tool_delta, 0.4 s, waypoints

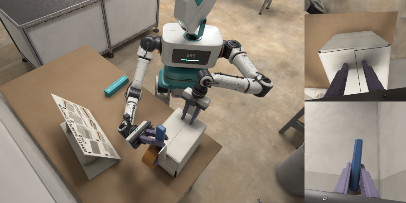R 57 689 366, 63 -60 -50, -63 0 -78, 22. L 208 865 580, -16 96 -21, 79 0 -61, 39. Base. Camera 1853, 2 78 63, 100 -3 0

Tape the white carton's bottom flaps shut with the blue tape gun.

R519494516499501502478 L501500509500500500500 B500500500
